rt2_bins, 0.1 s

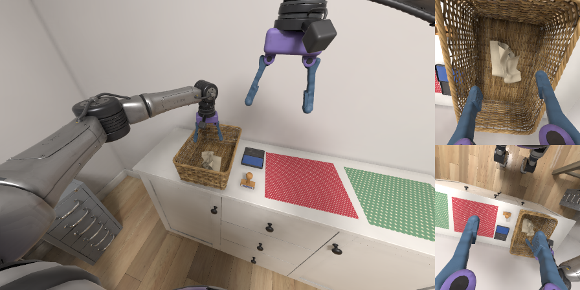R 445 3 1235, 0 0 -100, 0 100 0, 100. L 627 239 967, 0 0 -100, -42 91 0, 100. Camera 122 27 1357, 75 25 -62, 31 -95 0

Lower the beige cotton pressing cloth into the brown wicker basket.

0 128 128 128 128 128 128 0 120 129 144 128 128 128 0
